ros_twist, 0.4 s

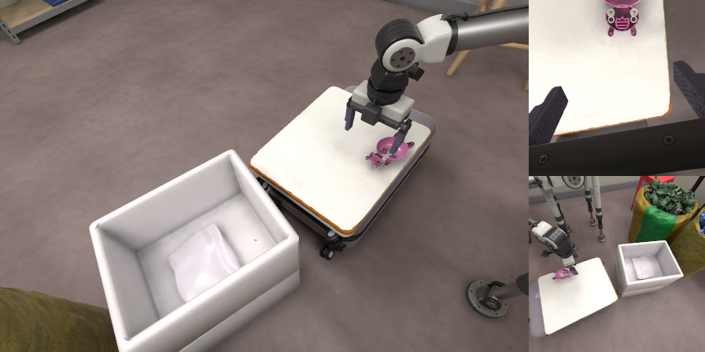R 564 -161 388, 0 0 -100, -100 1 0, 108. Camera 405 296 897, 45 -35 -82, -73 -68 -11

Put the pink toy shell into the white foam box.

twist: {linear: {x: -0.054, y: -0.169, z: -0.066}, angular: {x: -0.01, y: 0.00, z: -0.49}}
gripper: {position: 0.108}
